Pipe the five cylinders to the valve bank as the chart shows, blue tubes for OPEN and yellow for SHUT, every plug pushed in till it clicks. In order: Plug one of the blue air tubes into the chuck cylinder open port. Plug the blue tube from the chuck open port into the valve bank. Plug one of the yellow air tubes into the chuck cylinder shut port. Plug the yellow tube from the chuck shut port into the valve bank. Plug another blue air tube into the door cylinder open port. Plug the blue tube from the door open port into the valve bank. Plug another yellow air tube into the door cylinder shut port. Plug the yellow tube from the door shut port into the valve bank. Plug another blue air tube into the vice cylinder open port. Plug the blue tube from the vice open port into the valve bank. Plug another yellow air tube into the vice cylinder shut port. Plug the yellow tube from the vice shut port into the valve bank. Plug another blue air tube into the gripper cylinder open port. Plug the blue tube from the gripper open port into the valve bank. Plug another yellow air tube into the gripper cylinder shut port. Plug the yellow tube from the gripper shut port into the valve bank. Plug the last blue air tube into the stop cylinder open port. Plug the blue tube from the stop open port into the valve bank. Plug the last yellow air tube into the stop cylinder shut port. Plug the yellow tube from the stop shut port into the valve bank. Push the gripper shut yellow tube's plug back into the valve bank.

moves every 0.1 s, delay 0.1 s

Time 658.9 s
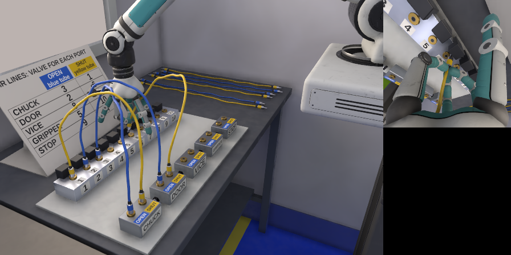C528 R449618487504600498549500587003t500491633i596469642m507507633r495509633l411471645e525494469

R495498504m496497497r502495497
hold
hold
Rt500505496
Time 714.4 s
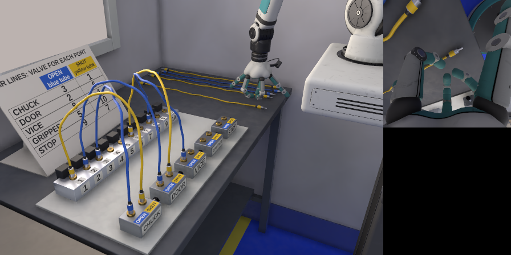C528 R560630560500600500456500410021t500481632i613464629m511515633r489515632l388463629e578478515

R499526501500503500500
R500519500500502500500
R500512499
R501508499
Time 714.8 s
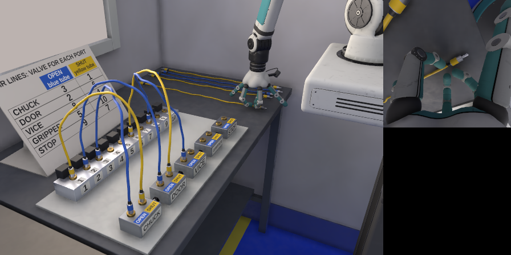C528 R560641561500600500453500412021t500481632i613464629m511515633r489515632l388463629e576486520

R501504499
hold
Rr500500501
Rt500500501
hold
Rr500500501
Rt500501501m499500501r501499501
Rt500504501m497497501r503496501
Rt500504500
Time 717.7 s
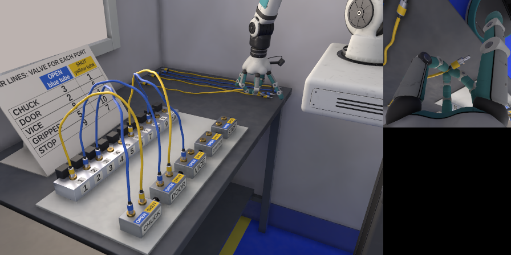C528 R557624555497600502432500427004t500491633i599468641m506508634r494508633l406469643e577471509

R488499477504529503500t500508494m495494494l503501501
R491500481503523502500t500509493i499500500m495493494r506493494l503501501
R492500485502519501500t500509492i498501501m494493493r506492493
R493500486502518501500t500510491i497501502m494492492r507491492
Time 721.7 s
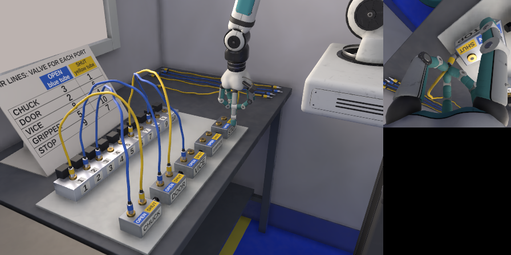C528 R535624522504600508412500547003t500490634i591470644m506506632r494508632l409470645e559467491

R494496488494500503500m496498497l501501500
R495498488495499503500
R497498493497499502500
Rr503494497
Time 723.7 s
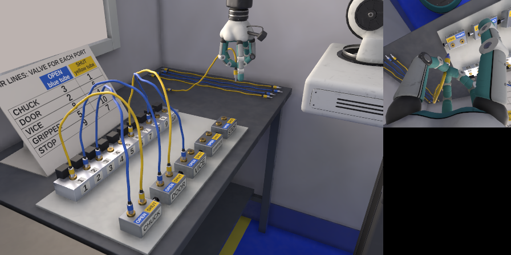C528 R532581514500600500403500522000t500491634i590471645m505504631r495508632l411471645e583446468

R491443482500486500500
R488448478499485500500
R483460473499486499500
R478475468499489499500
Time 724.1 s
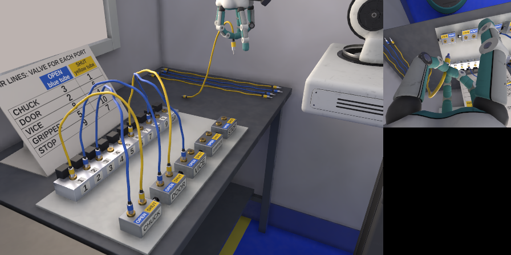C528 R527557505500600501400500500000t500491634i590471645m505503631r495508632l411471645e597442454

R474495464500492500500
R472512463501495500500
R477528466502497499500
R483540472503499499500
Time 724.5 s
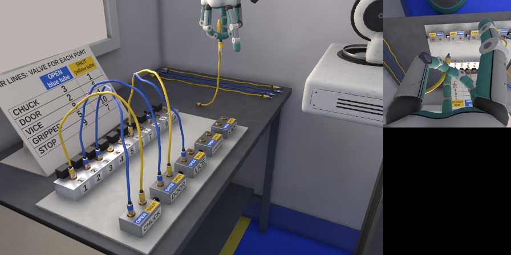C528 R516558490501600503401501490000t500491634i590471645m505503631r495508632l411471645e596442452

R491550479505502499500
R497557484507503498500
R499559486507504498500
R498558486507505498500
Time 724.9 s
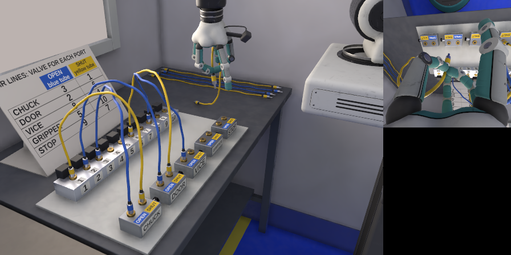C528 R512581481505599512400506493000t500491634i590471645m505503631r495508632l411471645e581445455

R493552482506509498500
R486543477505515499500
R478530471503522499500
R472520467501528500500
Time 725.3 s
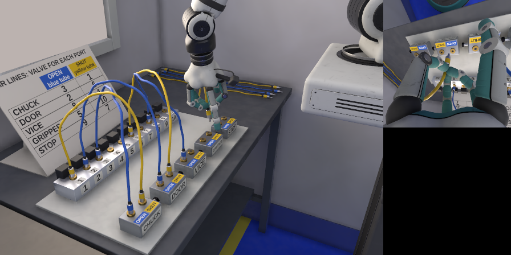C528 R507602472512598519401510512000t500491634i590471645m505503631r495508632l411471645e558454455

R474515470500527501500r509486488
R480514477500521501500
R488516487500513500500
R495517495499506500500
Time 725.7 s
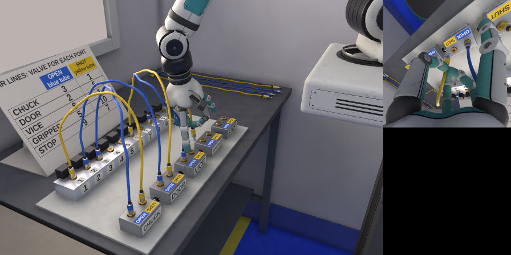C528 R496610459518597515412509546000t500491634i590471645m505503630r495508632l411471645e545464450

R499511500
R501504501
R502500500500500501500
hold
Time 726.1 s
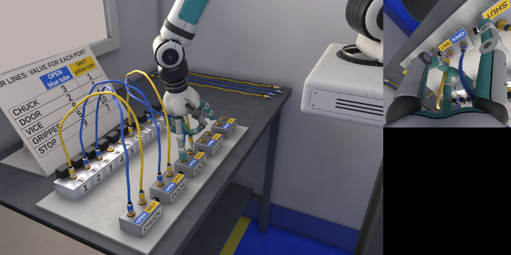C528 R496614459518597513413510549000t500491634i590471645m505503630r495508632l411471645e541468450

hold
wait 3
R502499501
hold
hold
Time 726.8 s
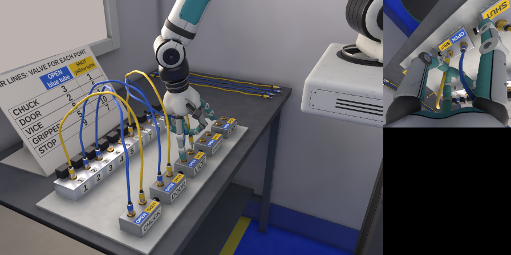C528 R496614459518598513413509549000t500491634i590471645m505503630r495508632l411471645e541468450

hold
R504503502505496507500
R506506502508492514500
R505505500506493513500
R503504500504496507500
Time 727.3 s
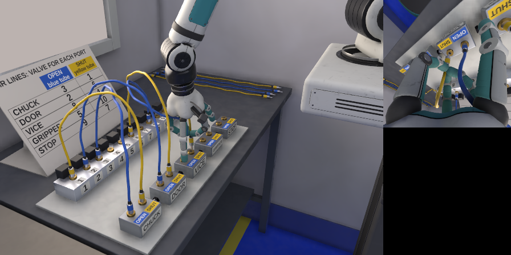C528 R496616460507598520410497544000t500491634i590471645m505503630r495508632l411471645e543466448

R501504501502498503500
R500504501
R501504501
R502505501
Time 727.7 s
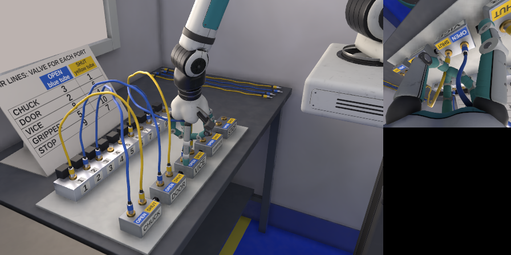C528 R496618460499597523409490540000t500491634i590471645m505503630r495508632l411471645e543466447

R502505501
R502505501
R502504500
hold
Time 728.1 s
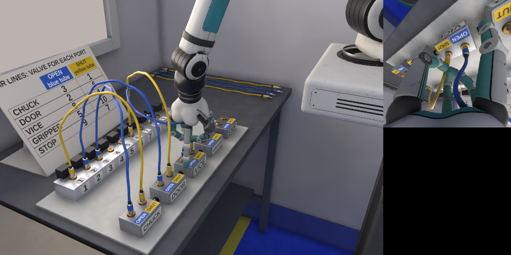C528 R496620460499597523409490540000t500491633i590471645m505503630r495508632l411471645e542467447

R502502501
hold
hold
R502505500
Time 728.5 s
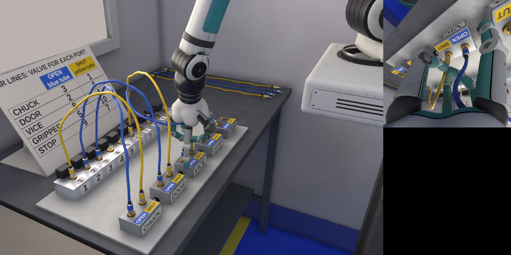C528 R496620460499597523409490540000t500491633i590471645m505503630r495508632l411471645e542467447

R502507500
R502509501
R502510501
R502511501
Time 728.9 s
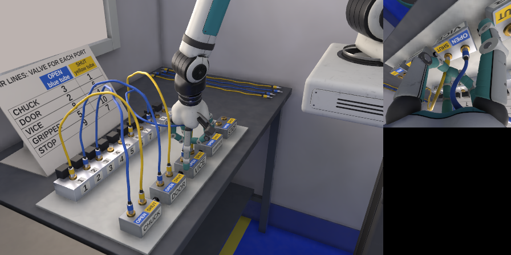C528 R497622460499597523409490540000t500491633i590471645m505503630r495508631l411471645e541468447

R502510501
R503509501
Rr509487489
R503508502t500516486
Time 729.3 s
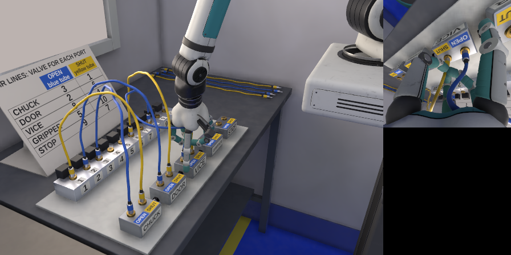C528 R496623459499597523409489540000t500492632i590471645m505503629r495508631l411471645e539469447

hold
hold
R502504502
R502500502
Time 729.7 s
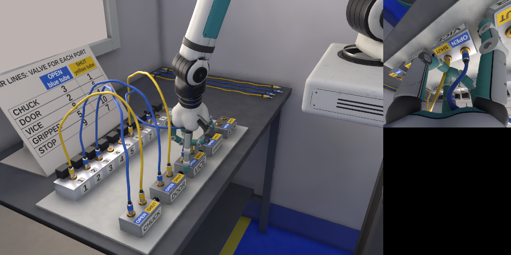C528 R496623459499597523409489540000t500492632i590471645m505503629r495508630l411471645e539469447

R502498502
R501496502
R501497502
hold
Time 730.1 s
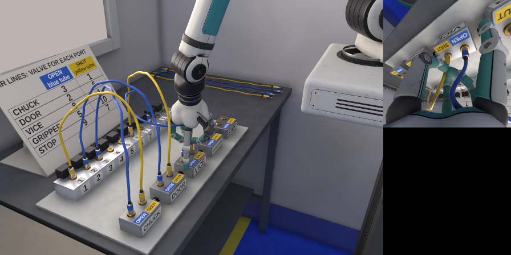C528 R496621460499597523409490540000t500492633i590471645m505503630r495508631l411471645e541468447

R502499501
hold
hold
hold
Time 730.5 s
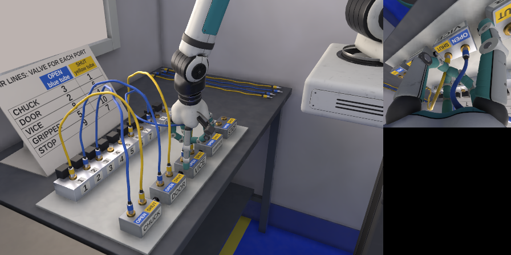C528 R496621460500597523409490540000t500492633i590471645m505503630r495508631l411471645e541468447

R501499501t500510489i506499497m495498494r505492492l494498497
R501498501t500497496i513496492m502507500r498502498l487496493
Rt500488499i521493485m507514502r493509501l482494489
Rt500486500i517494487m507514503r492510502
Ri511496491m506510503l489496491
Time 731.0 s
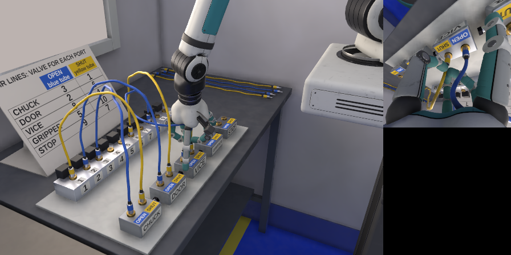C528 R496621460500597523409490540008t500487631i601467638m507508630r492511631l400468639e541468447

Rt500496501l492497494
Rr499501500
Rt500501500
R502498500
